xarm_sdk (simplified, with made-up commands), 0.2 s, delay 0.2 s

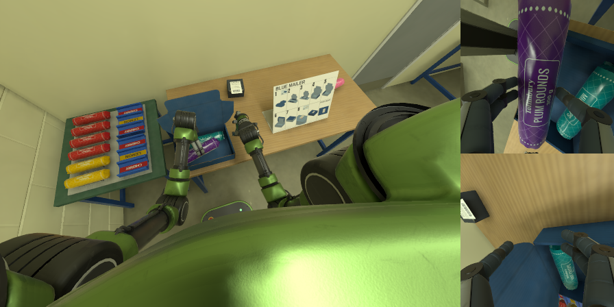R 572 -202 141, 50 9 -86, -84 28 -46, 76, tips 0 -47 145, 12 46 146, -12 45 146. L 478 40 150, -37 -8 -93, 90 24 -37, 57, tips 0 37 145, 12 -37 146, -12 -37 146. Base. Camera 90 -18 892, 39 -12 -91, -30 -95 0
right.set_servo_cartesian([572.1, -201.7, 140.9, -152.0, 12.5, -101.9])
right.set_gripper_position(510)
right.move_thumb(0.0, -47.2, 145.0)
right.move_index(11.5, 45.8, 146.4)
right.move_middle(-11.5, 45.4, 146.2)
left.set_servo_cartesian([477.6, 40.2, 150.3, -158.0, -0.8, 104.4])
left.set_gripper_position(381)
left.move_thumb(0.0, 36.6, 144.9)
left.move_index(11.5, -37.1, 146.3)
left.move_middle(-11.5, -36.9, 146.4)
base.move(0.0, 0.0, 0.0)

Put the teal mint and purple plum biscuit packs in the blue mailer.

right.set_servo_cartesian([605.0, -271.5, 140.8, -149.5, 11.5, -111.8])
right.set_gripper_position(512)
right.move_thumb(0.0, -47.4, 145.0)
right.move_index(11.5, 46.2, 146.4)
right.move_middle(-11.5, 45.1, 146.2)
left.set_servo_cartesian([505.8, -5.8, 137.3, -150.2, -0.2, 89.8])
left.set_gripper_position(283)
left.move_thumb(0.0, 21.7, 142.0)
left.move_index(11.5, -24.6, 144.5)
left.move_middle(-11.5, -24.4, 144.6)
base.move(0.0, 0.1, 0.0)
